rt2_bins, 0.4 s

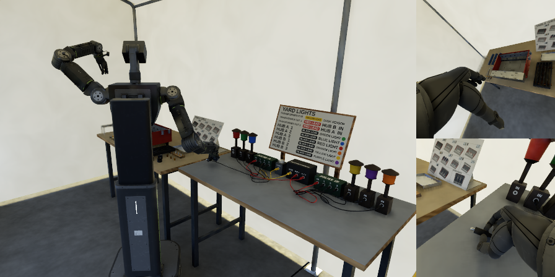R 301 -441 845, 33 38 -86, 75 -66 0, 3, tips 14 27 90, 15 47 91, 6 38 53, -8 36 47, -18 34 44. L 479 305 1461, 0 0 -100, -100 0 0, 81, tips 13 10 103, 18 -89 104, 3 -90 105, -11 -90 102, -24 -88 86. Base. Camera -1594 -352 1570, 96 -4 -28, -4 -100 0

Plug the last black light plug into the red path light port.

0 136 128 129 128 128 124 255 128 128 128 128 128 128 128 128 128 128 128 128 128 128 128 128 128 128 128 128 128 0 128 128 128 128 128 128 128 128 128 128 128 128 128 128 128 128 128 128
